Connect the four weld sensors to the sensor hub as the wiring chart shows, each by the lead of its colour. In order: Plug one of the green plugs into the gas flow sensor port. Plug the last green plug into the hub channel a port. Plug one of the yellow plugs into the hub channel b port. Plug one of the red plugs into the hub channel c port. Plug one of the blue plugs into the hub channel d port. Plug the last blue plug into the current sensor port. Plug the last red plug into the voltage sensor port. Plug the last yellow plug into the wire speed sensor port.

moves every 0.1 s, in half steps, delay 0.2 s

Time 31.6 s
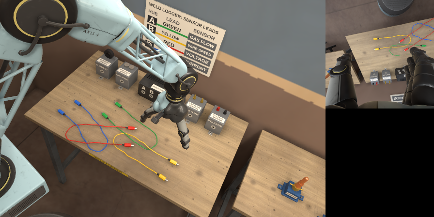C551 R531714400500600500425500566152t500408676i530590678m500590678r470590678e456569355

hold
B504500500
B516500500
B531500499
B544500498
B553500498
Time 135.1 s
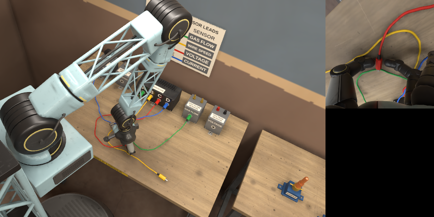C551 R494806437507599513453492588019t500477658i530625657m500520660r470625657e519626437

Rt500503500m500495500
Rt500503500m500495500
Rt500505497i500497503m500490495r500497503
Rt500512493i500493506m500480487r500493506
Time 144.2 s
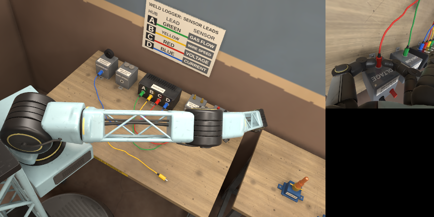C551 R601791456458585532424448539012t500480657i530626656m500515659r470626655e553671372

R456474446490528487500m500507501
R448488450492536488500
R443492446493542489500r500500501
R434496441492548491500
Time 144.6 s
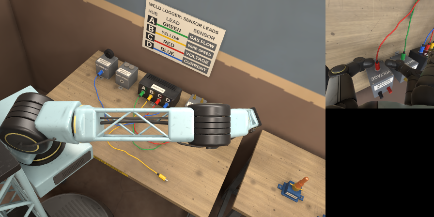C551 R594784444474591532428460556026t500474657i530625656m500523660r470625656e549647359

R425498439489554491500
R421498436486560491500t500500501
R417500430486562491500
R416500429485562493500
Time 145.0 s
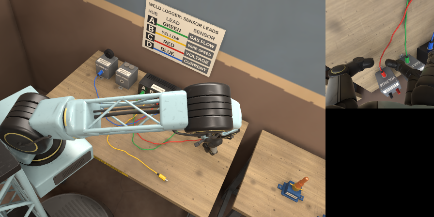C551 R579784431494595532454469583027t500474657i530625656m500524660r470625657e541624358

R417500428483562496500
R419498432481562498500
R421502433480562499500
R419510432479562501500
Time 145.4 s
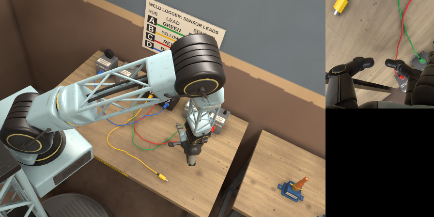C551 R561784416510597521496480598027t500474658i530625656m500524660r470625657e531607375

R422522431480560502500
R425532437482556503500
R436538446485550506500
R452534461488536506500
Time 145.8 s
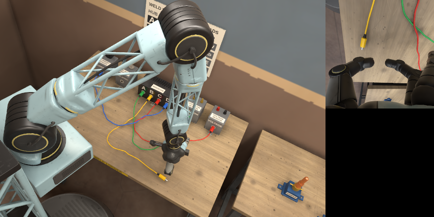C551 R545788401514599503540491591027t500474658i530625656m500524660r470625657e526605395

R470524476491522505500
R486512491
R496506499497502500500
hold
